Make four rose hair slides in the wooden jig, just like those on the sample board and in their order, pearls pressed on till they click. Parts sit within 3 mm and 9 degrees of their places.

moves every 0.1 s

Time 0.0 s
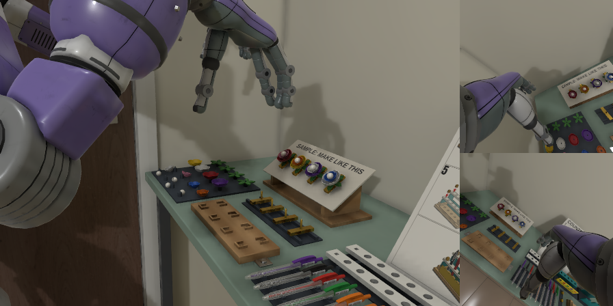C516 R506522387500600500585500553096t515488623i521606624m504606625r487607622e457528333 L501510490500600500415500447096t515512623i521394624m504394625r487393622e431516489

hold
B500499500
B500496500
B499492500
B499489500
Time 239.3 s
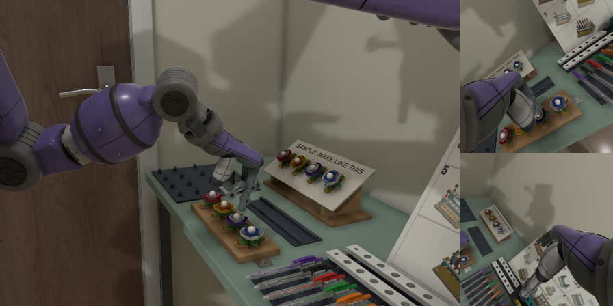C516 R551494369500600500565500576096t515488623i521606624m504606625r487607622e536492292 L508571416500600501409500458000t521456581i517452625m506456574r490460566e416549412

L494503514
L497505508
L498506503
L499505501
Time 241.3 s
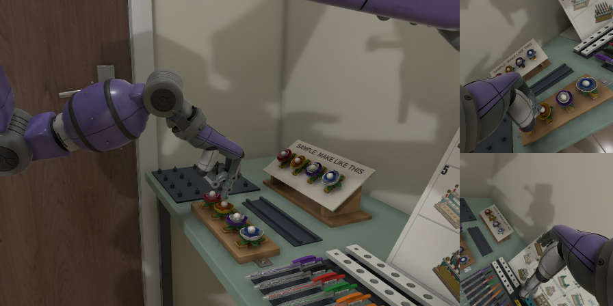C516 R551494369500600500565500576096t515488623i521606624m504606625r487607622e536492292 L500573432500600500409500458000t521456581i517452624m506456574r490460566e406546421

L500505500
L500504500
L500503500i500499500
L500503500
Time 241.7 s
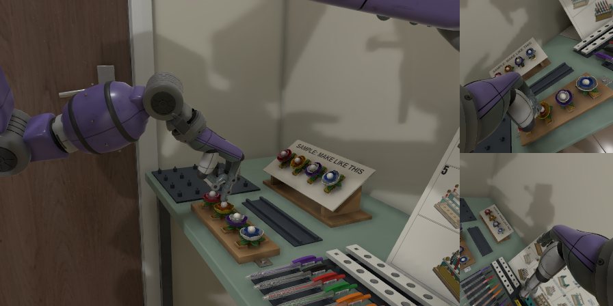C516 R551494369500600500565500576096t515488623i521606624m504606625r487607622e536492292 L501574432500600501409500458000t521456580i517454624m506456574r490460566e406546421

L500503500
L499500500
L498494502
L496491508i499497501
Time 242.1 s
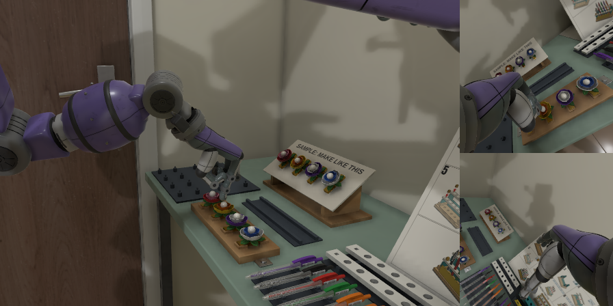C516 R551494369500600500565500576096t515488623i521606624m504606625r487607622e536492292 L500573433500600501409500458000t521456580i518454624m506456574r490460566e406546421

L492491517i500498501
L489495522
L489499524i500499500
L491502520
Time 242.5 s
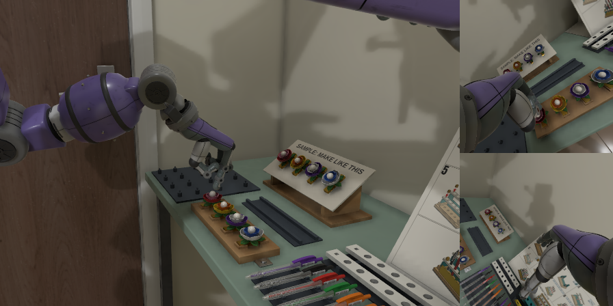C516 R551494369500600500565500576096t515488623i521606624m504606625r487607622e536492292 L496571442500600500409500458000t521456581i518453624m506456574r490460566e402543426

L493503514
L496505508i500501500
L498506504i500502500
L500505501i500501500
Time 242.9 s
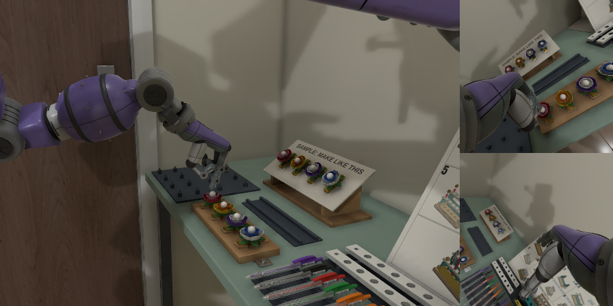C516 R551494369500600500565500576096t515488623i521606624m504606625r487607622e536492292 L494573445500600500409500458000t521456581i517453624m506456574r490460566e400542427

L500504500i500499500
L500504499
L500503499
L500503500
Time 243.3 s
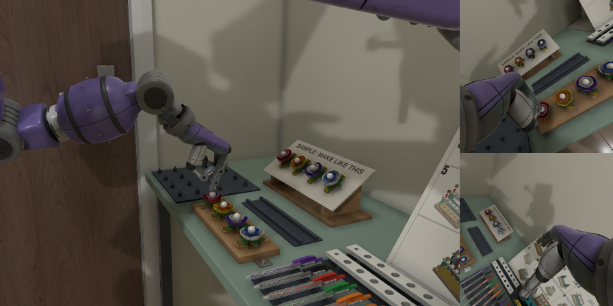C516 R551494369500600500565500576096t515488623i521606624m504606625r487607622e536492292 L494574445500600501409501458000t521456580i518454624m506456574r490460566e399542427

Li500499500
L499500499
L499495499
L500490500
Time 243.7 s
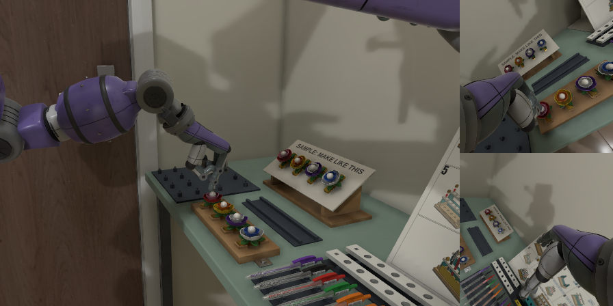C516 R551494369500600500565500576096t515488623i521606624m504606625r487607622e536492292 L494574445500600500409500458000t521456580i518454624m506456574r490460566e399542427

L500485501
L500487500i500499500
hold
hold
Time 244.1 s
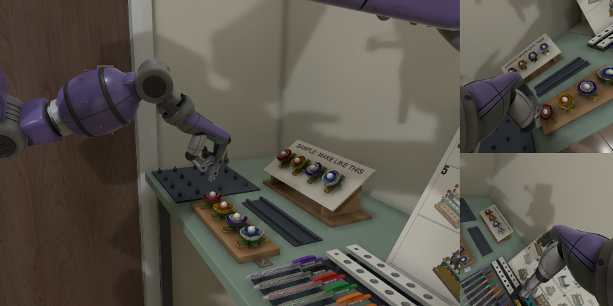C516 R551494369500600500565500576096t515488623i521606624m504606625r487607622e536492292 L494569445500600500409500458000t521456580i518455624m506456574r490460566e400541428

Li500499500
L500499500
L500496500
L500491500
L500483500
